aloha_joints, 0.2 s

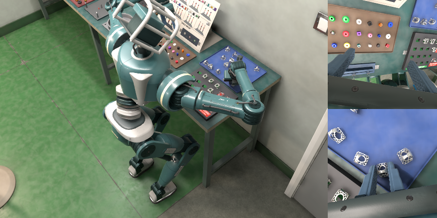R joints 88 62 -98 120 -101 59 13, 441 -188 23, 28 29 -91, 74 -68 1, 22. L joints 83 68 -55 118 -66 100 -129, 361 239 197, -1 -34 -94, -8 -94 34, 105. Torso joints 266. Base. Camera -522 -972 1343, 34 52 -78, 79 -61 -7
[1.443, 1.179, -0.952, 2.057, -1.146, 1.753, -2.243, 0.96, 1.542, 1.082, -1.703, 2.101, -1.760, 1.036, 0.228, 0.20, 0.266, 0.000, 0.000, 0.000]

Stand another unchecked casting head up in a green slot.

[1.434, 1.094, -0.967, 2.041, -1.138, 1.655, -2.009, 0.64, 1.569, 1.102, -1.680, 2.111, -1.709, 1.045, 0.234, 0.15, 0.267, 0.000, 0.000, 0.000]
